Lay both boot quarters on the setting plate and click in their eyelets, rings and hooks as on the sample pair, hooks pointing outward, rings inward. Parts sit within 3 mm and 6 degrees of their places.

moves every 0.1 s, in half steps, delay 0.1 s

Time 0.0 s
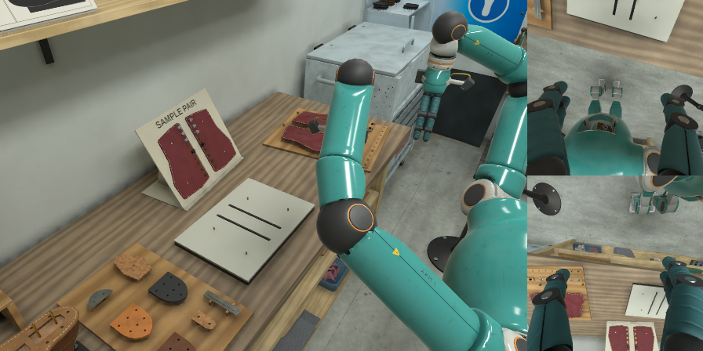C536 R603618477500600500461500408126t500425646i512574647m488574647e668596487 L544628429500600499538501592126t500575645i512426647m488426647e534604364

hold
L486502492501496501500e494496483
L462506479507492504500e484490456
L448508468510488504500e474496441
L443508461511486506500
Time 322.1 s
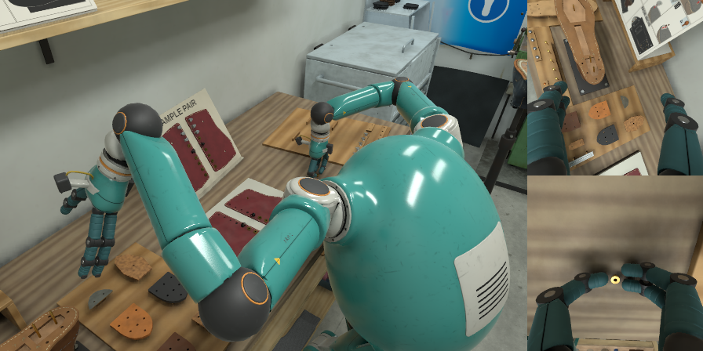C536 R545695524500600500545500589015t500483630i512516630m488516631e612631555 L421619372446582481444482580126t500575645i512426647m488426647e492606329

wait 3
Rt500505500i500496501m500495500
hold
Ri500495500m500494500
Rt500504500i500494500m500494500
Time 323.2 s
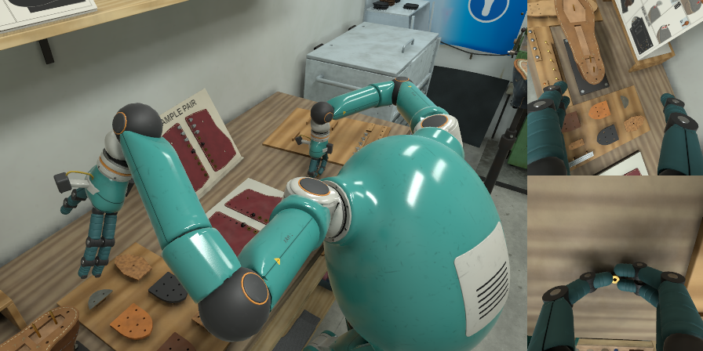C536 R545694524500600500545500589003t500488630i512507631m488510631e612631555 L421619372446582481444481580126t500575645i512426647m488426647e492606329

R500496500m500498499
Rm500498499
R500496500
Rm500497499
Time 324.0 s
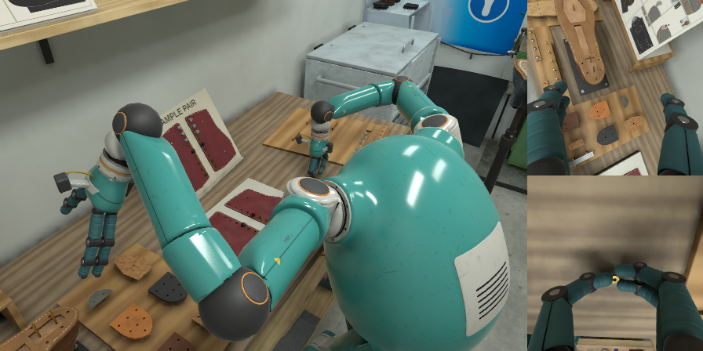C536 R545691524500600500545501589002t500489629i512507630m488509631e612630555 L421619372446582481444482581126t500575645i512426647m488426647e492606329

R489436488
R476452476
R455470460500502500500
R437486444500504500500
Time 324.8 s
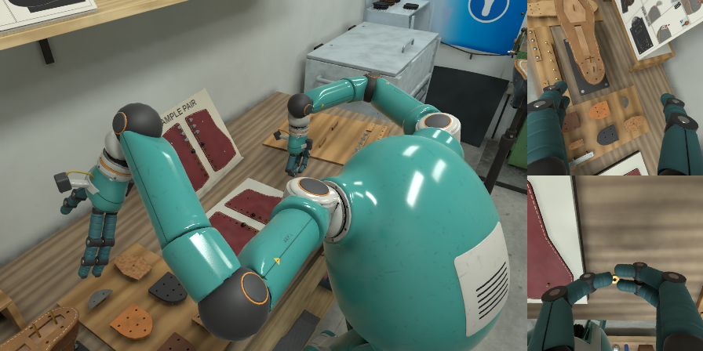C536 R524680505500600500549500587002t500489629i512507630m488509631e586626551 L421619372446582481444482581126t500575645i512426647m488426647e492606329

R414498417499506502500
R413500419499506502500
R413500419499506502500
R417502420
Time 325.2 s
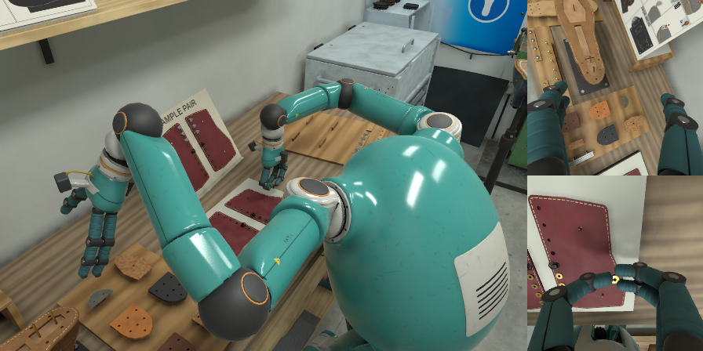C536 R502680485500600500553500585002t500489629i512507630m488509631e558626533 L421619372446582481444482580126t500575645i512426647m488426647e492607329

R427506429499504502500
R439514443
R459522461499502502500
R476528476
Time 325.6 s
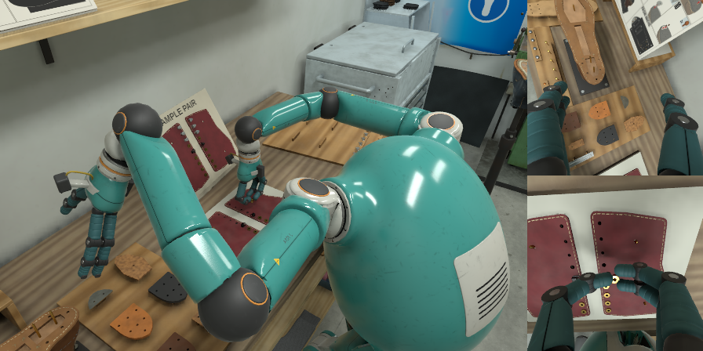C536 R489683472500600500555500584002t500489629i512507630m488509631e546627519 L421619372446582481444482580126t500575645i512426647m488426647e492607329

R488526490
R496522499
R500514500
R502508501
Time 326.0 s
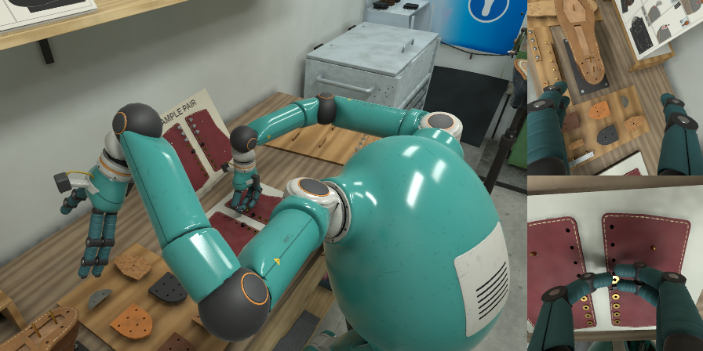C536 R487687471500600499555501584002t500489629i512507630m488509631e545629518 L421619372446582481444482581126t500575645i512426647m488426647e492607329

hold
R500502500500502500500
hold
hold
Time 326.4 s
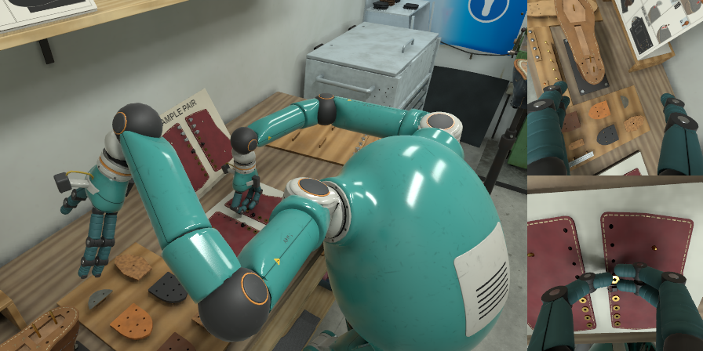C536 R487688470500600499555501583002t500489629i512507630m488509631e546629518 L421619372446582481444481580126t500575645i512426647m488426647e492607329

hold
R500502500t500503499i500498499m500496498
R500504500
R500504500
R500504500t500503498
R500504500
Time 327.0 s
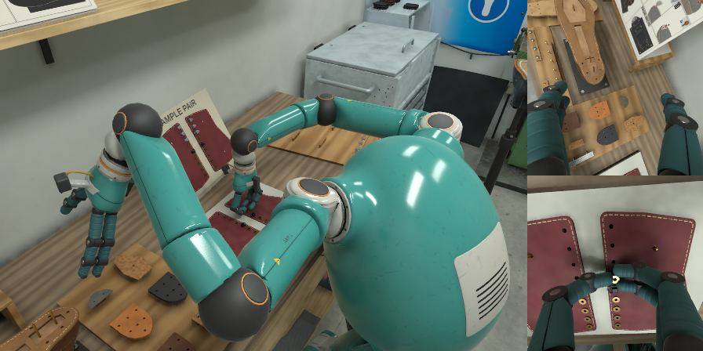C536 R487688470500600499555501583001t500489630i512506629m488509631e546630518 L421619372446582481444481580126t500575645i512426647m488426647e492607329

R500504500m500495498
R500504500
hold
hold
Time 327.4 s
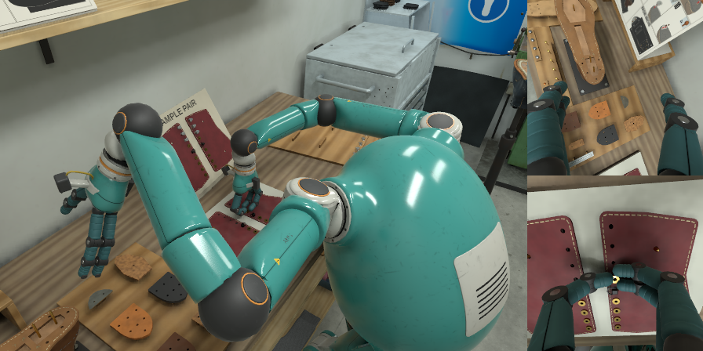C536 R487689470500600499555501583001t500489630i512506629m488509632e546630518 L421619372446582481444482580126t500575645i512426647m488426647e492607329

hold
R500502500
R500504500t500502499m500496498
Rt500501500m500499499
Rt500499500i500501500m500501500
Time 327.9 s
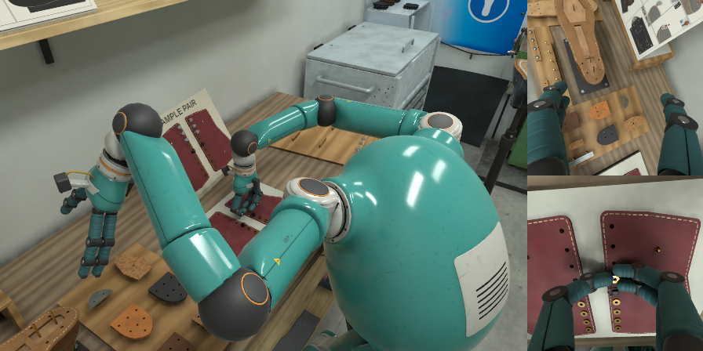C536 R487690470500600499555501583001t500489630i512506629m488509632e546631518 L421619372446582481444482580126t500575645i512426647m488426647e492607329

Rt500498500i500503500m500502500
Rt500496500i500504500m500504500
Rt500495500i500505500m500505500
Rt500497500i500506501
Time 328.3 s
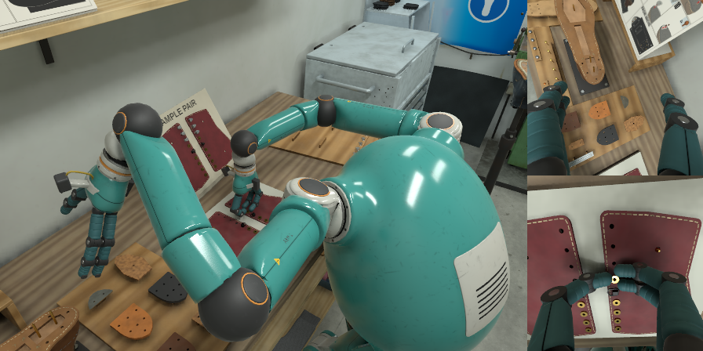C536 R487690470500600499555501583006t500486630i512508629m488512631e546631518 L421619372446582481444482581126t500575645i512426647m488426647e492607329

Ri500505501
hold
hold
Rm500500499
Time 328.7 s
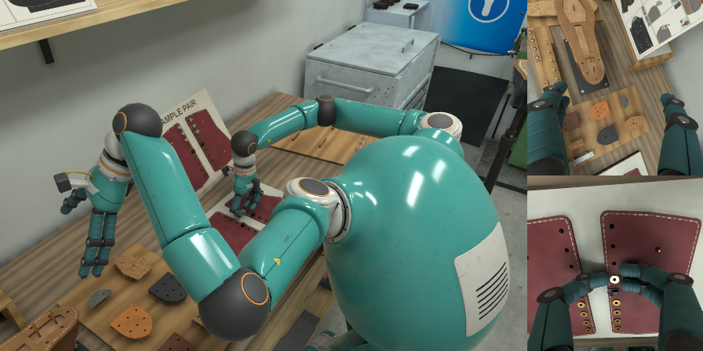C536 R487690470500600499555501583013t500484630i512514630m488515631e546631518 L421619372446582481444482580126t500575645i512426647m488426647e492607329

R500498500
Rt500506499i500496500m500495499
R500498500t500506500m500495500
R500498500i500495500m500495500
Rt500504500i500495500m500495500
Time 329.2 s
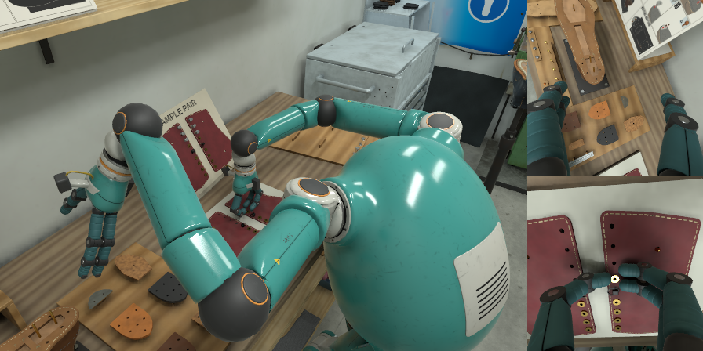C536 R487690470500600499555501583006t500488629i512511630m488511631e546631518 L421619372446582481444482580126t500575645i512426647m488426647e492607329

Rt500499499i500495500m500500499
R500504500i500495500
R500508500t500502498i500500499m500497498
R500512500t500504498i500500499m500496498
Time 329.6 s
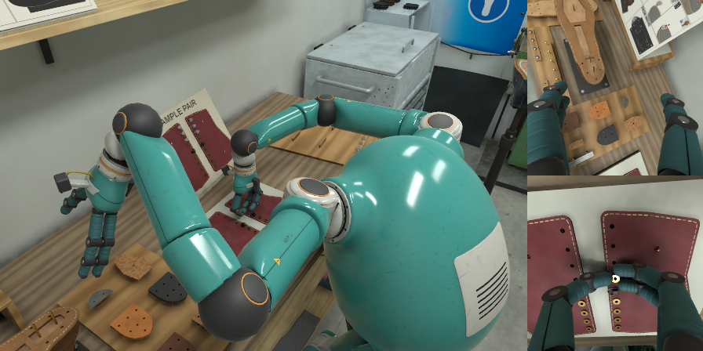C536 R487690470500600499555501583003t500488630i512506630m488511631e546631518 L421619372446582481444482580126t500575645i512426647m488426647e492607329

R500512500m500496499
hold
hold
R500510500
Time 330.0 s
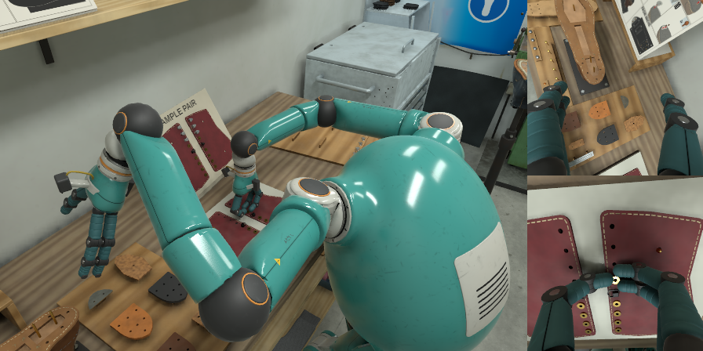C536 R487691470499600499555501583002t500489629i512506629m488510630e546631518 L421619372446582481444481580126t500575645i512426647m488426647e492607329

hold
R500504500
R500498500
R500494500
R500492500
R500492500
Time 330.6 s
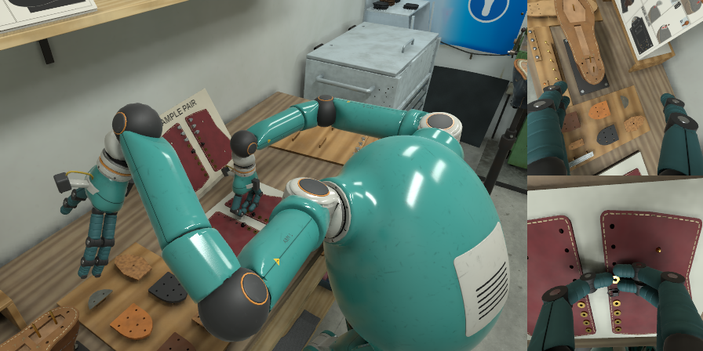C536 R487690470500600499555501583001t500489629i512506629m488510631e545631518 L421619372446582481444482581126t500575645i512426647m488426647e492607329

hold
hold
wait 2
R500502500
R500504500
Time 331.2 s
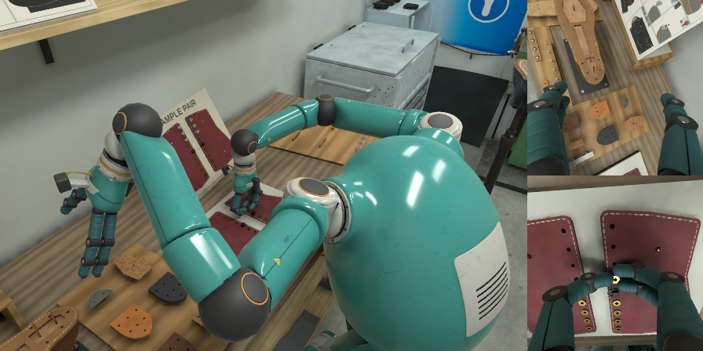C536 R487689470500600499555501583001t500489629i512506629m488510631e546630518 L421619372446582481444481580126t500575645i512426647m488426647e492607329

R502504501
R502504501
R500502500t500501500m500499500
Rt500499500i500501500m500501500
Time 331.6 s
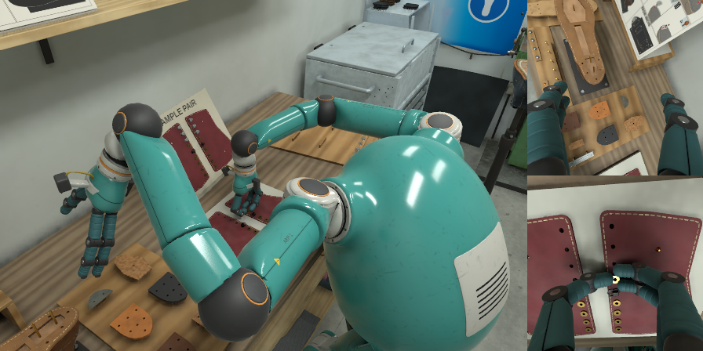C536 R488690470500600499555501583001t500489630i512506629m488510631e546631518 L421619372446582481444481580126t500575645i512426647m488426647e492607329

Rt500498500i500503500m500503500
Rt500496500i500504500m500504500
Rt500494500i500505500m500506500
Rt500491502i500508501m500509501
Rt500490502i500507501m500511501
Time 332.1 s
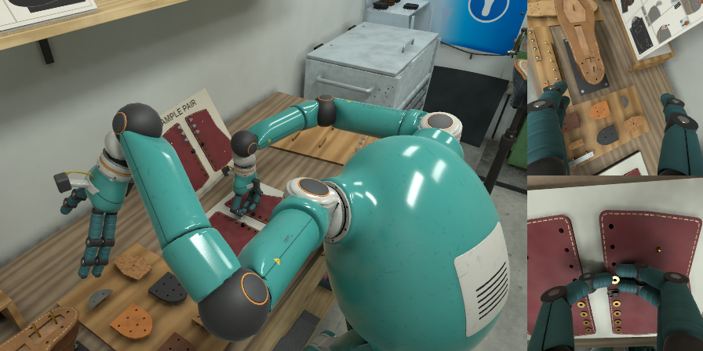C536 R488690470500600499555501583004t500488628i512509629m488510630e546631518 L421619372446582481444482580126t500575645i512426647m488426647e492607329

Rt500497500m500504500
Rm500500499
Rm500498500
R500494500t500501500i500501500
